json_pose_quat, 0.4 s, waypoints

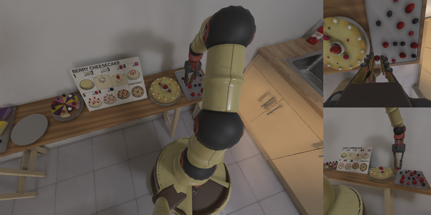R 488 -319 115, 0 0 -100, -30 -95 0, 19. Base. Camera 34 155 865, 43 -24 -87, -49 -87 0
{"arm": {"position": [0.488, -0.319, 0.115], "rotation": [0.000, -0.988, 0.152, -0.001], "gripper": 0.019}, "base": [0.000, 0.000, 0.000]}

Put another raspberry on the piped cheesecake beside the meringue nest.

{"arm": {"position": [0.513, -0.198, 0.150], "rotation": [0.000, -0.985, 0.175, 0.002], "gripper": 0.016}}
